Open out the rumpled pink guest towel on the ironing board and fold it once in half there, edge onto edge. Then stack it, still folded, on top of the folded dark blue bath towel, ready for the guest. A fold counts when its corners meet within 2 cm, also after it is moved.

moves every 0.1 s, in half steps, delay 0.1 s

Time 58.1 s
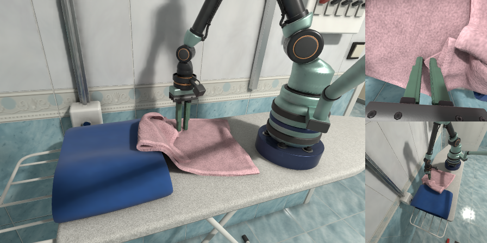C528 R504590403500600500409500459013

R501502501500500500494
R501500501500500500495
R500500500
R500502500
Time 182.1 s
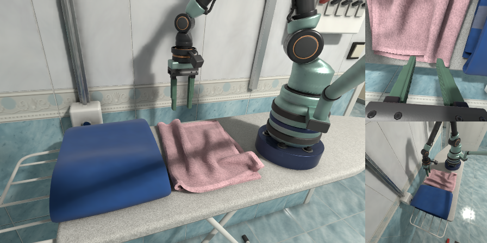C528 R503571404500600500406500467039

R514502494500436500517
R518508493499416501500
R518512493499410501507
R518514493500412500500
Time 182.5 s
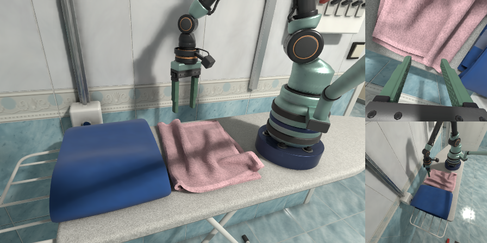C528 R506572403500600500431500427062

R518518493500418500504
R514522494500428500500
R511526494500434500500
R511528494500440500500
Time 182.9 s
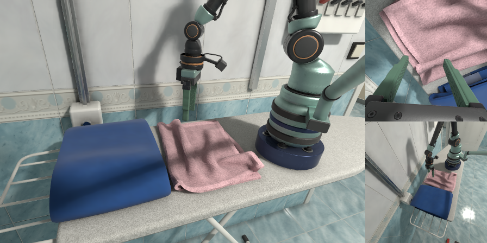C528 R509577401500600500483500401067

R510534496500448500500
R506544497500456500500
R503552494500464500500
R492538494500480500500
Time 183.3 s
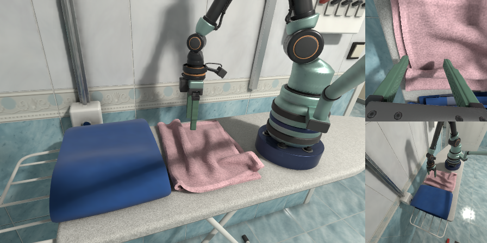C528 R511585400500600500520500402067

R479520493
R472508492500498500500
R472502492
R470498490
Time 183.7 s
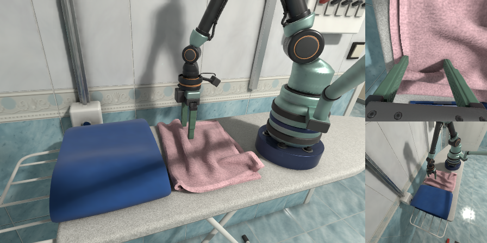C528 R506590399500600500527500404067

R470500490
R469500492
R469500492500498500500
R473500493
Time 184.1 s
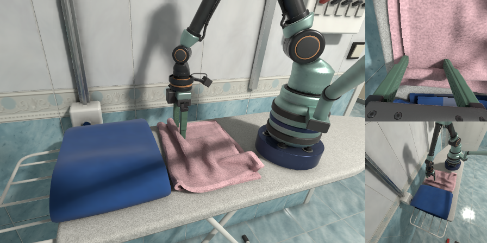C528 R500590397500600500527500404067

R480500494
R489500497
hold
hold
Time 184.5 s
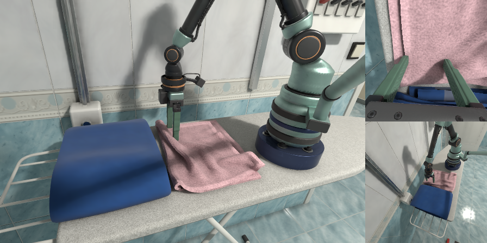C528 R496590396500600500528500404067

hold
R501484501501500501497
R503470503500500500490
R510464504500500500490
R518466510500500500483
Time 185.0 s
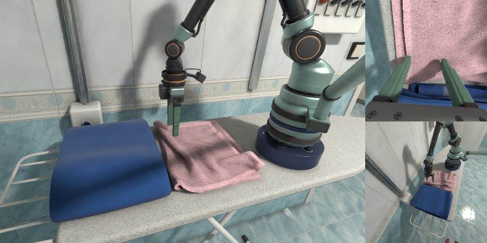C528 R497584396500600500528500404057

R537468520500504500500
R557474528500508500465
R571480534500514500500
R575488538499518499489
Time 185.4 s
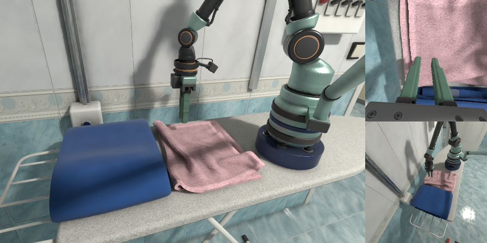C528 R508578402499600500522500402019

R574502537499522499500
R565514531499526499493
R554522523499524499500
R541524518499520499500
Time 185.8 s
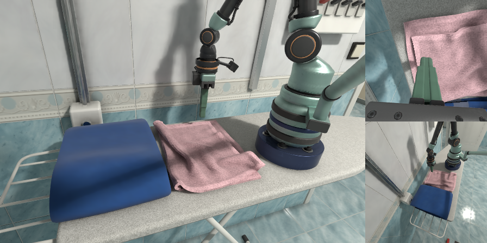C528 R522580409500600500505500400000

R524516510499514499500
hold
hold
hold
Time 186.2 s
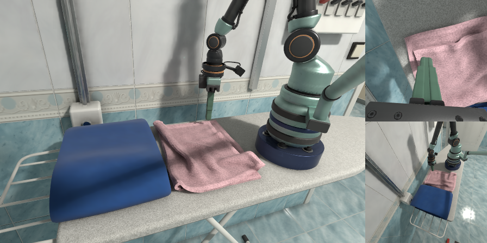C528 R525583410501600500498500400000

R501516504
R503530511501500501500
R503532508
R500528503
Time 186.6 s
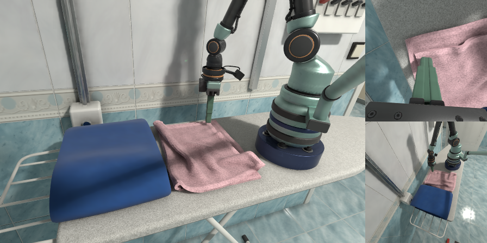C528 R526588412500600500498500400000

R499520501
R500510503
R504504504
R510502507499500499500
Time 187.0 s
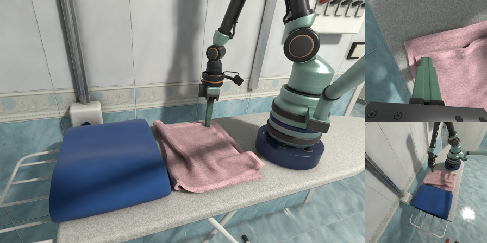C528 R526590412500600500498500400000

R516500510
R520500511499500499500
R520502511497500497500
R518502513
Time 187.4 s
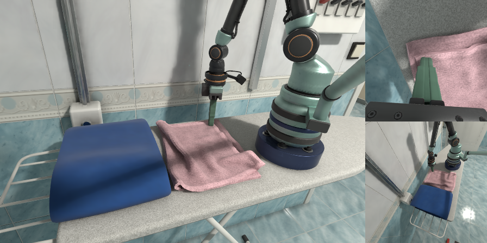C528 R530590415502600499498499400000

R516500510497500497500
R513500507
hold
hold
